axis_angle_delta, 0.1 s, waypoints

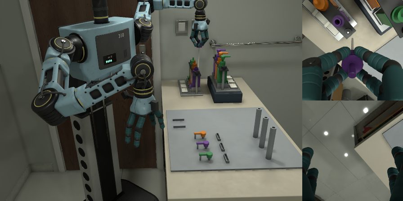R 471 -231 247, 0 0 -100, 0 100 0, 112, tips 19 -66 131, 19 66 131, -19 66 131, -19 -66 131. L 202 580 329, 0 -1 -100, 100 -9 0, 4, tips 19 9 130, 19 -11 130, -19 -11 130, -19 10 130. Base. Camera 980 -804 720, -58 69 -43, 78 63 -4

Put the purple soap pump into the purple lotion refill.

right position: 0.0 -0.1 0.0; rotation: 0.41 -0.91 -0.03 0.1
left position: -2.3 2.5 0.0; rotation: 0.21 -0.01 -0.98 1.1; gripper: 0.0; thumb: -0.1 -0.4 -0.1; index: 0.3 0.7 -0.3; middle: 0.3 0.8 -0.3; ring: 0.3 -0.8 -0.3
base: 0.0 0.0 0.0
